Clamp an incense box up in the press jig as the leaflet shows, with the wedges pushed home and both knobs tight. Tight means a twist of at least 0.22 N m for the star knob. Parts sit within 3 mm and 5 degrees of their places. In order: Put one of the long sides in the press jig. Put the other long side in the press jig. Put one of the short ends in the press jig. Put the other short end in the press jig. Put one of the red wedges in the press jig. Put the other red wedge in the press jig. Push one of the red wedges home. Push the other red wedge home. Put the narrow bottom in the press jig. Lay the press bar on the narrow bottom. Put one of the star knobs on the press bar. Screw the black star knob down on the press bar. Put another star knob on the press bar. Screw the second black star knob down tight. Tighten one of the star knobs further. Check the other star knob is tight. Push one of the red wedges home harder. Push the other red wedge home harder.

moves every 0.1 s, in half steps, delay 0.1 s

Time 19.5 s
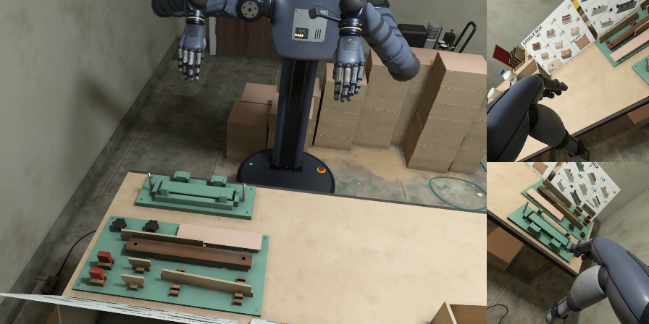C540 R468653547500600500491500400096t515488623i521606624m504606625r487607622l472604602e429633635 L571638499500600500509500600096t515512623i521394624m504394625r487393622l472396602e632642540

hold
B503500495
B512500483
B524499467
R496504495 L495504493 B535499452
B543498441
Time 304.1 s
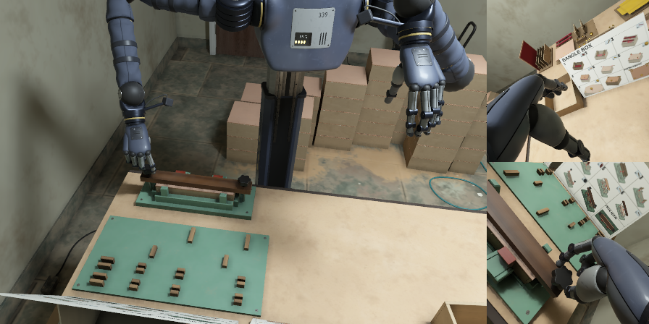C540 R434700477501600500522500402009t500530624i532564625m506545569r490542562l478541556e415592551 L585611423500600500486500599096t515512623i521394624m504394625r487393622l472396602e635614477

Rt511505499i491493498
Rt512505498i490493497
Rt513507498i491492497
Rt512508498i492491498
Rt510510498i494490498
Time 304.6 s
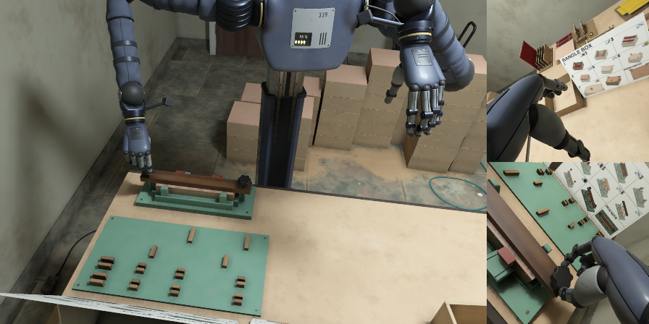C540 R434700477501600500522500402017t509525624i521569625m506545569r490542562l478541556e415592551 L585611423500600500486500599096t515512623i521394624m504394625r487393622l472396602e635614477

Rt508510498
Rt504498500i498502500
Rt502495500i499505500
Rt499495500i501505500
Rt492498500i508502500
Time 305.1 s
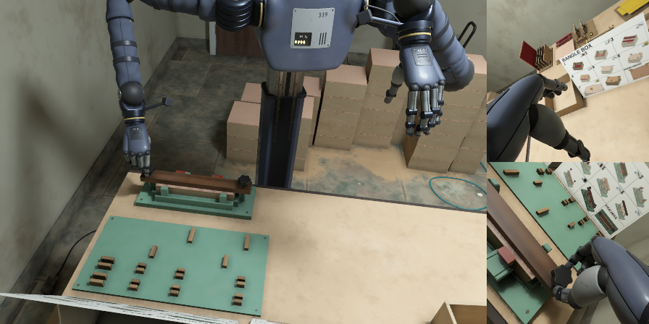C540 R434700477501600500522500402022t518521625i514571626m506545569r490542562l478541556e415592551 L585611423500600500486500599096t515512623i521394624m504394625r487393622l472396602e635614477

R500500500t484502500i515498500
Rt481507500i518493500
Rt486509499i513492499
Rt495510499i504491499
Rt504511499i497489498
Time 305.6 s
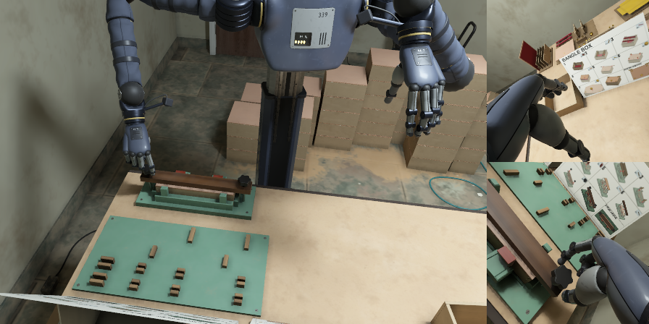C540 R434700477501600500522500402018t499524625i533569626m506545569r490542562l478541556e415592551 L585611423500600500486500599096t515512623i521394624m504394625r487393622l472396602e635614477

Rt508511499i494488498
Rt509506500i494491498
Ri493492498
Rt509504500i492493498
Rt511505499i492493497
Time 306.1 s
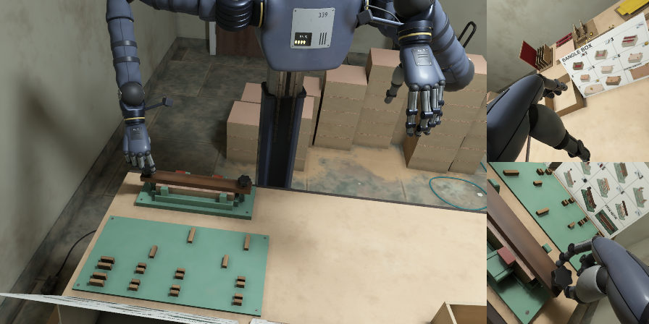C540 R434700476501600500522500402010t501530624i532565626m506545569r490542562l478541556e415592551 L585611423500600500486500599096t515512623i521394624m504394625r487393622l472396602e635614477

Rt512505498i491493497
Rt513506498i491492497
Rt513507498i491491498
Rt511509498i493490498
Rt509510498
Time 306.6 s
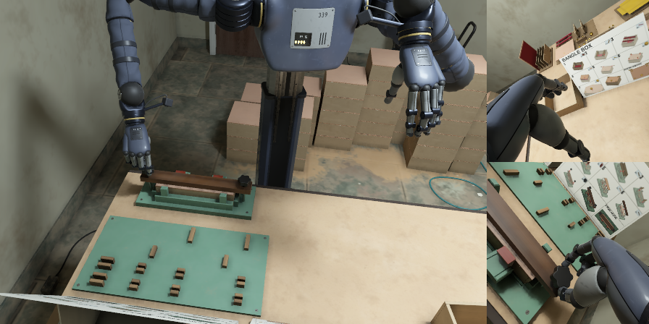C540 R434700476501600500522500402018t511524624i520569626m506545569r490542562l478541556e415592551 L585611423500600500486500599096t515512623i521394624m504394625r487393622l472396602e635614477

Rt505499500i497500500
Rt503496500i498504500
Rt502495500
R502500501t495497500i504503500
Rt487500500i512500500
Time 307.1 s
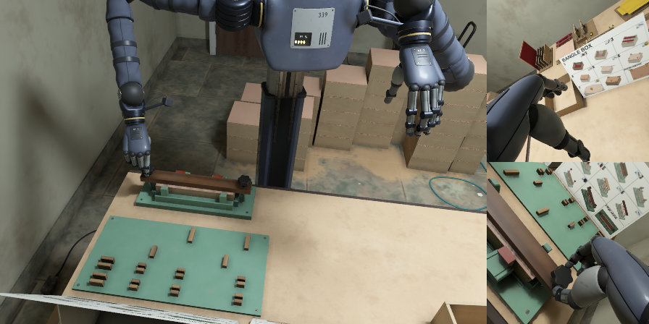C540 R434700477501600500522500402023t518520624i514573626m506545569r490542562l478541556e415592551 L585611423500600500486500599096t515512623i521394624m504394625r487393622l472396602e635614477

Rt481505500i518495500
Rt483508499i517493499
Rt491509499i508491499
Rt501511500i499490499
Rt507511500i494488498
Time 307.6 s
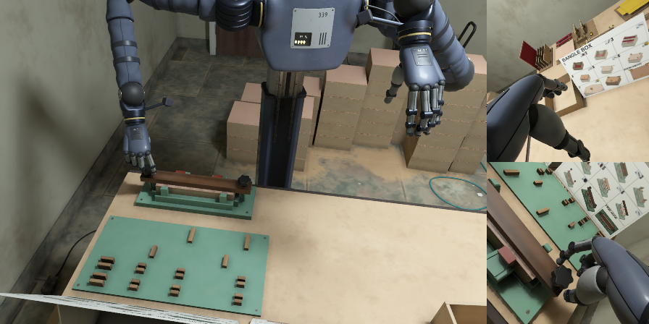C540 R434700477501600500522500402015t497526624i534567625m506545569r490542562l478541556e415592551 L585611423500600500486500599096t515512623i521394624m504394625r487393622l472396602e635614477

Rt509508500i493490498
Rt509505500
Ri493492498
Rt510505499i492492497
Rt511505498i491493497
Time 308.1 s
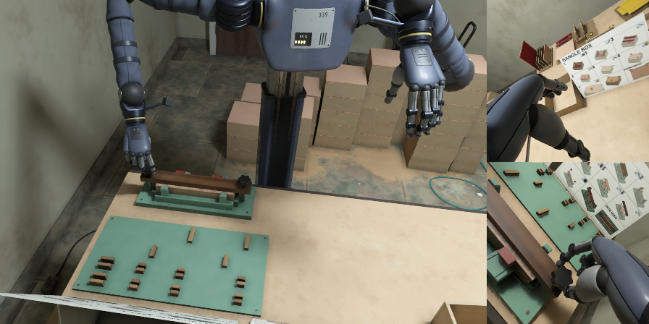C540 R434700476501600500522500402011t501529624i531565626m506545569r490542562l478541556e415592551 L585611423500600500486500599096t515512623i521394624m504394625r487393622l472396602e635614477

Rt513505498i491492497
Rt512506498i491491497
Rt511508498i492490497
Rt510509498
Rt505499500i496500500
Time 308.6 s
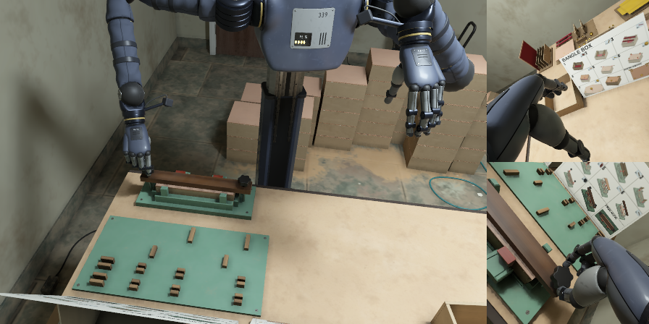C540 R434700476501600500522500402018t513524624i518570625m506545569r490542562l478541556e415592551 L585611423500600500486500599096t515512623i521394624m504394625r487393622l472396602e635614477

Rt503496500i498502500
Rt502495500i499504500
Rt499496500i502503500
Rt490498500i509501500
Rt483503500i516497500
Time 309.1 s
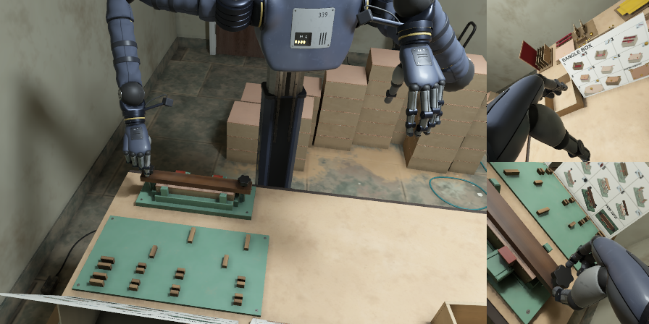C540 R434700477501600500522500402024t518520624i515574625m506545569r490542562l478541556e415592551 L585611423500600500486500599096t515512623i521394624m504394625r487393622l472396602e635614477

Rt481507500i518493500
Rt488509500i512492500
Rt497510499i502490499
R500500500t505511499i495489498
Rt508511499i493488497
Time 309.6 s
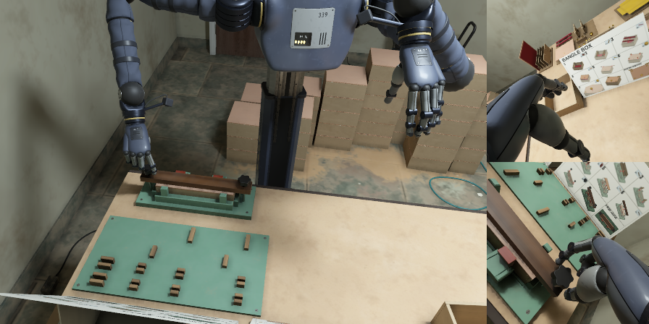C540 R434700477501600500522500402013t498527625i535567626m506545569r490542562l478541556e415592551 L585611423500600500486500599096t515512623i521394624m504394625r487393622l472396602e635614477

Rt509507500i494490498
Rt509506500i493491498
Rt511505499i492491497
Rt512505499i491491497
Rt513506498i491491497
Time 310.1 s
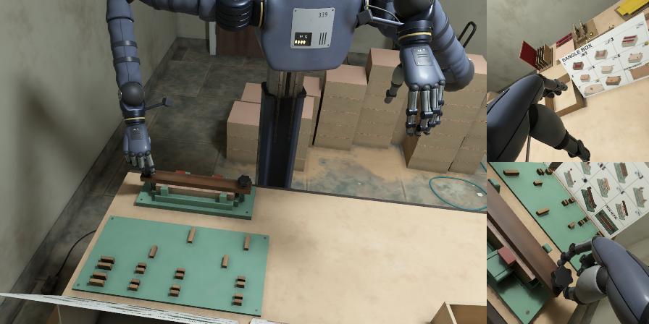C540 R434700476501600500522500402014t502527624i530568626m506545569r490542562l478541556e415592551 L585611423500600500486500599096t515512623i521394624m504394625r487393622l472396602e635614477

Rt513507498i490491497
Rt513509498i491490497
Rt512510498i493489497
hold
Rt504499500i498500500
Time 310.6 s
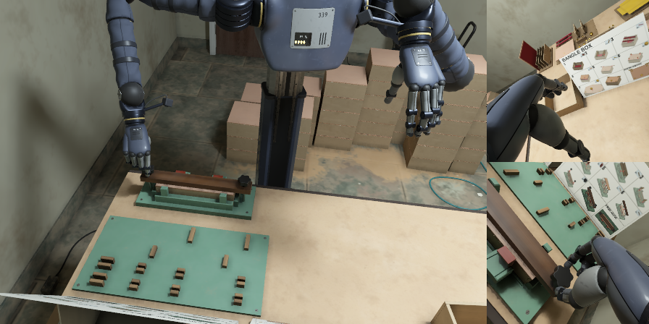C540 R434700477501600500522500402020t516523625i516571625m506545569r490542562l478541556e415592551 L585611423500600500486500599096t515512623i521394624m504394625r487393622l472396602e635614477

Rt502496500i499503500
Rt500496500i500503500
Rt494498500i506502500
Rt486501500i514498500
Rt481506500i518494500
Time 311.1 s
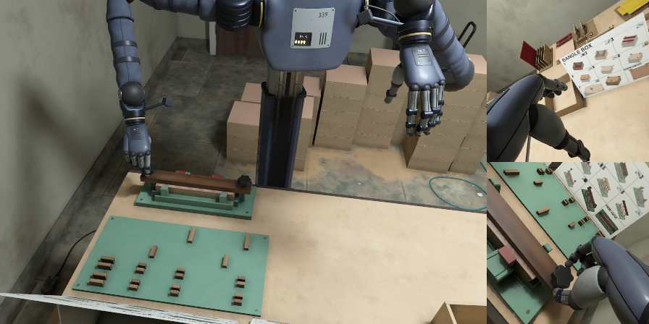C540 R434700477501600500522500402025t515519625i518574626m506545569r490542562l478541556e415592551 L585611423500600500486500599096t515512623i521394624m504394625r487393622l472396602e635614477

Rt485508499i514492499
Rt493509499i506492499
Rt502511499i498490498
Rt507512499i494488498
Rt509507500i494490498
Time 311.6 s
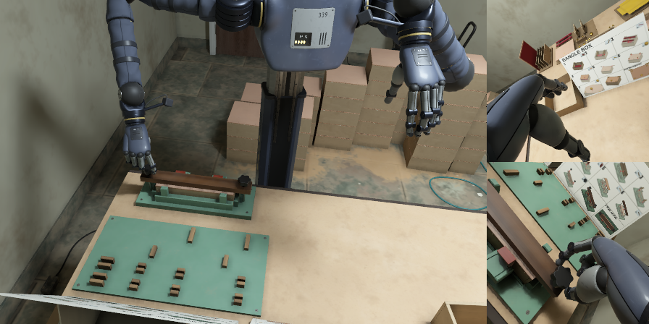C540 R434700476501600500522500402010t499530624i534565625m506545569r490542562l478541556e415593551 L585611423500600500486500599096t515512623i521394624m504394625r487393622l472396602e635614477

Ri493491498
Rt509504500i493492498
Rt510504499i492493497
Rt512504498i491493497
Rt513505498i491492497
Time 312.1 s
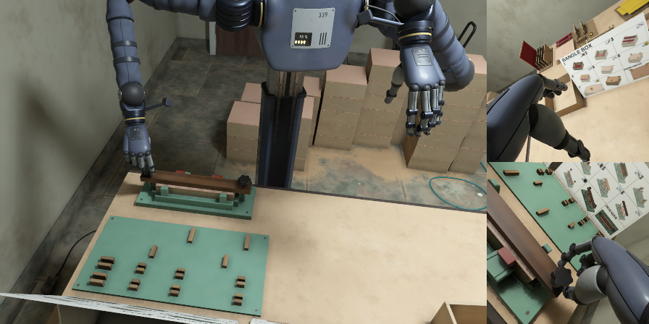C540 R434700476501600500522500402012t503529624i528567626m506545569r490542562l478541556e415592551 L585611423500600500486500599096t515512623i521394624m504394625r487393622l472396602e635614477

Rt513506498i491491497
Rt512507499i493490498
Rt510509498i495489498
Rt505498500i496500500
Rt504495500i498502500
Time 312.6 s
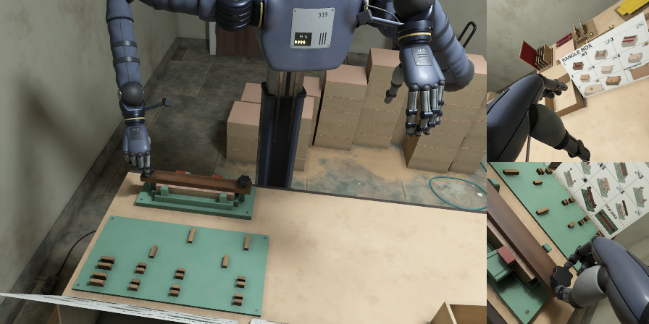C540 R433700476501600500522500402018t516525624i515570626m506545569r490542562l478541556e415592551 L585611423500600500486500599096t515512623i521394624m504394625r487393622l472396602e635614477

Rt503494500i499504500
Rt497496500i503503500
Rt489499500i511500500
Rt482504500i517495500
Rt482508500i517492500
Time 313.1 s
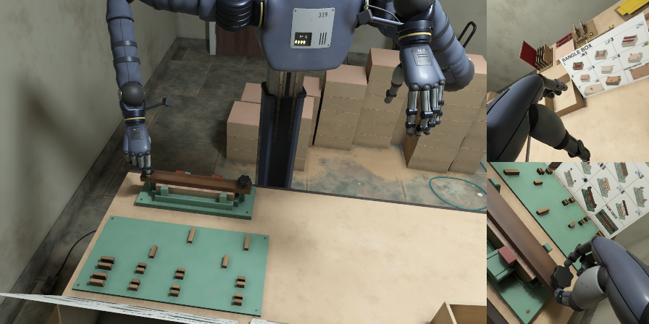C540 R434700477501600500522500402025t511519624i521574626m506545569r490542562l478541556e415592551 L585611423500600500486500599096t515512623i521394624m504394625r487393622l472396602e635614477

Rt490509500i510492499
Rt499510500i501491499
Rt506512499i495489498
Rt507511499i493489498
Rt508507500i494491498
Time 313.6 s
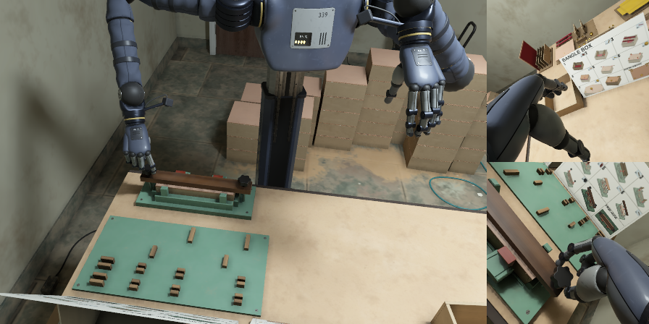C540 R434700477501600500522500402010t499530624i533564626m506545569r490542562l478541556e415593551 L585611423500600500486500599096t515512623i521394624m504394625r487393622l472396602e635614477

Rt509506500i493492498
Rt511505499i493493497
Rt512505498i491493497
Rt513506498i491493497
Rt513508498i491492497
Rt513509498i492491498
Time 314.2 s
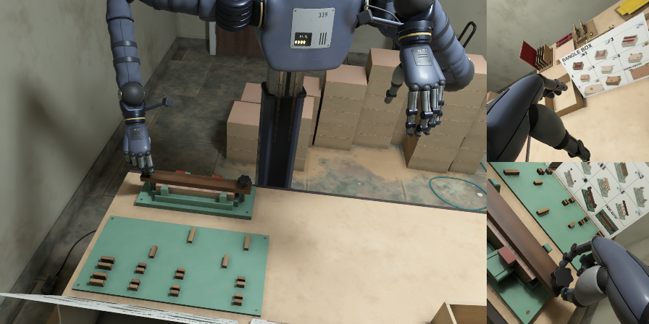C540 R434700477501600500522500402017t506525624i525568626m506545569r490542562l478541556e415593551 L585611423500600500486500599096t515512623i521394624m504394625r487393622l472396602e635614477

Rt512511498i494490498
hold
Rt504499500i497501500
Rt502497499i498504499
Rt500497499i501504499
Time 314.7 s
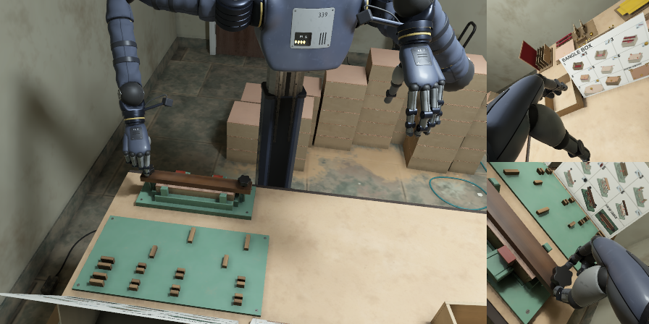C540 R433700477501600500522500402021t517522625i515570626m506545569r490542562l478541556e415592551 L585611423500600500486500599096t515512623i521394624m504394625r487393622l472396602e635614477

Rt493499500i508502500
R500500500t485502500i515498500
Rt481506500i518494500
Rt486508500i513492500
Rt495510500i504491500
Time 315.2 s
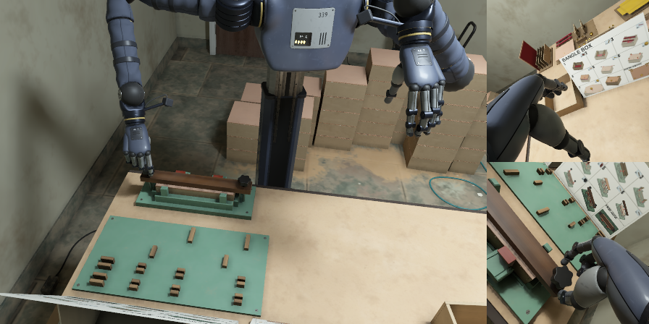C540 R434700477501600500522500402022t504521624i528571625m506545569r490542562l478541556e415593551 L585611423500600500486500599096t515512623i521394624m504394625r487393622l472396602e635614477

Rt504511500i497489499
Rt507512499i493489498
Rt508507500
Rt508505500i494493498
Rt510505499i494493497
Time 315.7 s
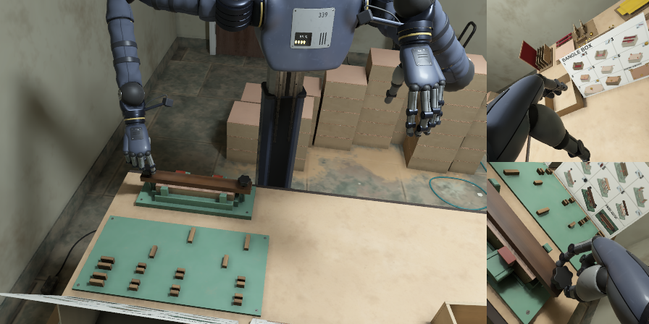C540 R434700477501600500522500402009t500530624i532564626m506545569r490542562l478541556e415593551 L585611423500600500486500599096t515512623i521394624m504394625r487393622l472396602e635614477

Rt511505498i492494497
Rt512505498i491493497
Rt513506498i491493498
Rt512508498i491492498
Rt511510498i493491498
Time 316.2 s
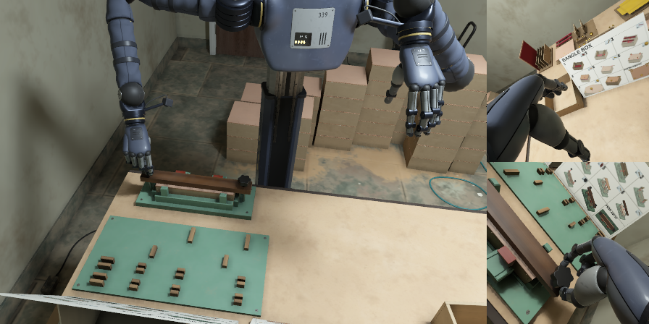C540 R434700477501600500522500402017t508524624i523568625m506545569r490542562l478541556e415593551 L585611423500600500486500599096t515512623i521394624m504394625r487393622l472396602e635614477

Rt509511498
Rt505500500i497501500
Rt503497500i498504500
Rt502496500i499504500
Rt495497499i504503499
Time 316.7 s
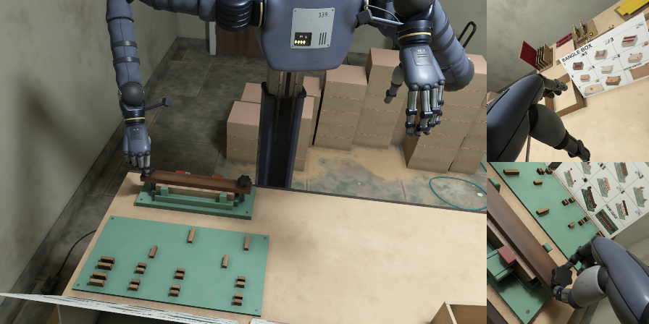C540 R434700477501600500522500402022t517521625i515571626m506545569r490542562l478541556e415593551 L585611423500600500486500599096t515512623i521394624m504394625r487393622l472396602e635614477

Rt487500500i512500500
Rt481505500i517495500
Rt483508500i517493500
Rt491509499i508491499
Rt501511499i500490499
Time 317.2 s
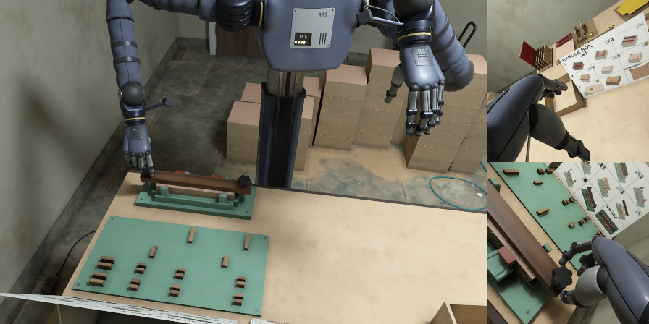C540 R434700477501600500522500402020t500523625i531570626m506545569r490542562l478541556e415593551 L585611423500600500486500599096t515512623i521394624m504394625r487393622l472396602e635614477

Rt507512499i494489498
Rt509508500i494491498
Rt508505500i494492498
Rt509504500i493493498
Rt510504499i492493498
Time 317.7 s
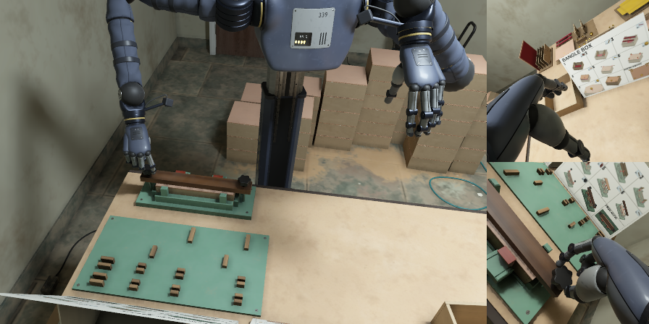C540 R434700477501600500522500402009t500530624i532564625m506545569r490542562l478541556e415593551 L585611423500600500486500599096t515512623i521394624m504394625r487393622l472396602e635614477

Rt511505498i491493497
Rt512506498i491493497
Rt513507498i492492497
Rt512509498i493491498
Rt511510498i495490498
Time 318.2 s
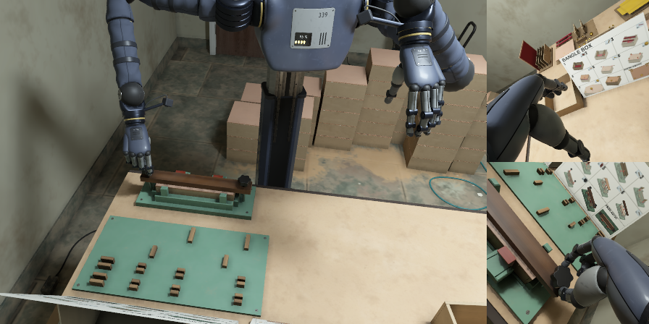C540 R434700477501600500522500402018t510524624i521569625m506545569r490542562l478541556e415593551 L585611423500600500486500599096t515512623i521394624m504394625r487393622l472396602e635614477

Rt506500500i496500500
Rt504497500i498503500
Rt502495500i499505500
Rt498496500i501504500
R500500500t490499500i509501500
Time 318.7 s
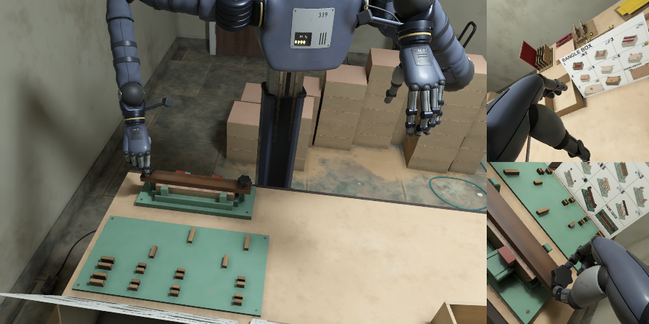C540 R434700477501600500522500402023t518521625i515572626m506545569r490542562l478541556e415593551 L585611423500600500486500599096t515512623i521394624m504394625r487393622l472396602e635614477

Rt483503500i516496500
Rt481507500i518493500
Rt488509499i511492499
Rt497510499i502491499
Rt505512499i495489498
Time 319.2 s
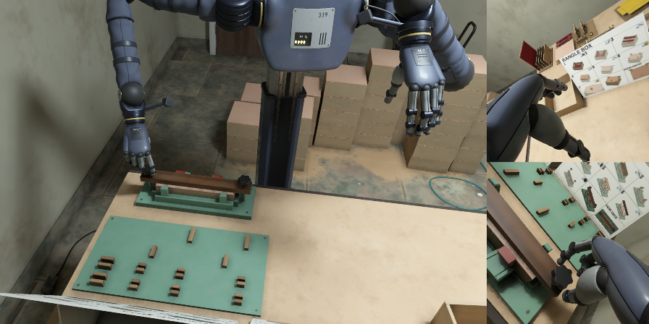C540 R434700477501600500522500402017t498524625i534568626m506545569r490542562l478541556e415593551 L585611423500600500486500599096t515512623i521394624m504394625r487393622l472396602e635614477

Rt508511499i494488498
Rt508506500i494491498
Rt509505500i494492498
Rt510504499i492493497
Rt511505499i492493497
